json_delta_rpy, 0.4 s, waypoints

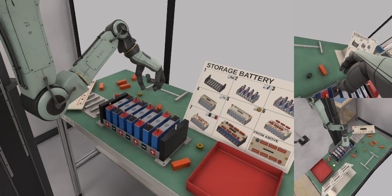R 367 308 1033, 0 0 -100, 100 9 0, 32, tips 19 30 149, 30 81 150, 8 82 150, -14 49 79. Base. Camera 384 -464 1414, -3 87 -49, 100 4 2

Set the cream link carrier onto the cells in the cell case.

{"arm": {"position": {"x": -1.1, "y": 0.6, "z": -0.2}, "rotation": {"roll": 0.0, "pitch": -0.1, "yaw": 0.0}, "thumb": {"thumb_x": -0.1, "thumb_y": 0.1, "thumb_z": 0.0}, "index": {"index_x": 0.0, "index_y": -0.1, "index_z": 0.0}, "middle": {"middle_x": 0.0, "middle_y": -0.1, "middle_z": 0.0}, "ring": {"ring_x": 0.0, "ring_y": 0.0, "ring_z": 0.1}}, "base": {"forward": -33.2, "left": -2.8, "turn_left": 9.9}}
